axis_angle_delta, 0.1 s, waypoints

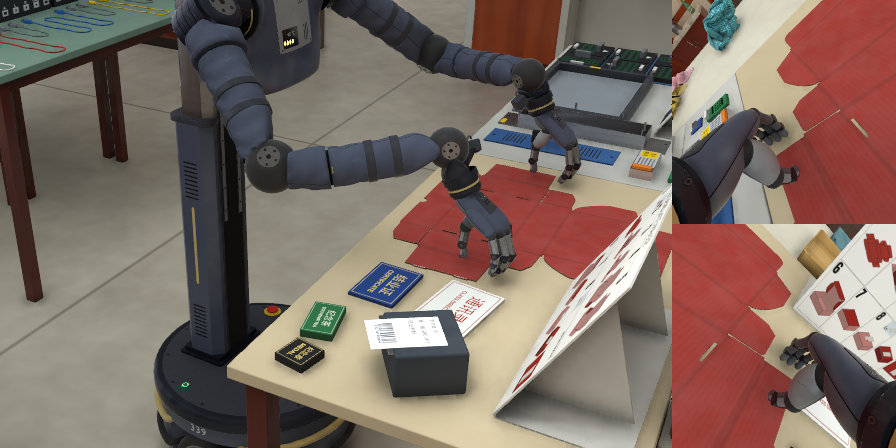R 636 -177 827, -15 0 -99, 99 4 -15, 50, tips 15 15 124, 21 79 125, 4 80 125, -12 80 122, -28 82 109. L 621 269 828, -14 0 -99, -99 -3 14, 50, tips 15 -15 124, 21 -79 125, 4 -80 125, -12 -80 122, -28 -82 109. Base. Camera 1098 -1535 1624, -44 77 -46, 87 50 1

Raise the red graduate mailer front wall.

right position: -1.5 0.0 -0.9; rotation: -0.12 -0.93 0.34 0.6; thumb: 0.0 0.0 0.0; index: 0.0 0.0 0.0; middle: 0.0 0.0 0.0; ring: 0.0 0.0 0.0
left position: -1.6 0.0 -1.0; rotation: -0.11 -0.79 -0.60 0.6; thumb: 0.0 0.0 0.0; index: 0.0 0.0 0.0; middle: 0.0 0.0 0.0; ring: 0.0 0.0 0.0
base: 0.0 0.0 0.0
